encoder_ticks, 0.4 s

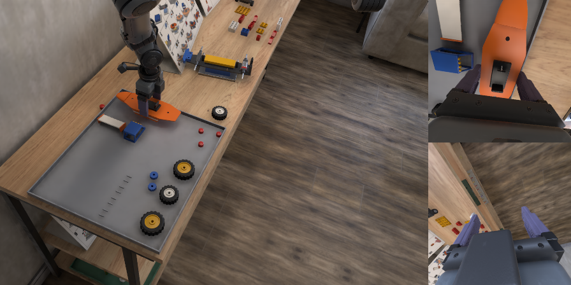R joints 2 8 34 100 18 -107 18, 359 -524 984, 0 0 -100, -94 -34 0, 94. L joints 23 69 -78 92 -36 -21 -48, 256 440 814, 0 0 -100, 53 -85 0, 77. Torso joints 614. Base. Camera -526 853 1679, 47 -44 -76, -58 -81 11
2074,2135,2436,3180,2256,836,2251,94,2307,2828,1157,3096,1634,1805,1502,77,614,0,0,2048

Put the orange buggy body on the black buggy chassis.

2073,2135,2436,3181,2256,836,2251,94,2359,2807,1157,3250,1518,1687,1689,66,614,0,0,2048
